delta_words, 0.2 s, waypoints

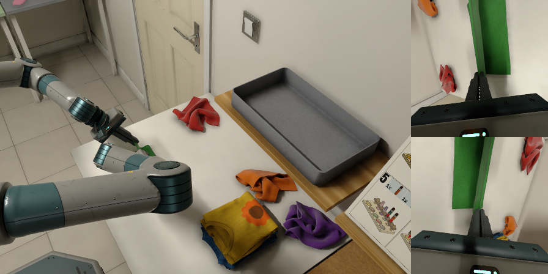R -162 1024 755, 46 84 29, 70 -54 45, 2. L -276 1033 955, 52 83 21, -70 56 -44, 3. Base. Camera 1115, 0 73 69, 100 0 0

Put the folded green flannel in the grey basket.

R left 17 down 16 near 11 tipaway 3 tipright 4 close 2 L left 16 down 15 near 10 tipaway 2 tipright 4 open 1 B500500500
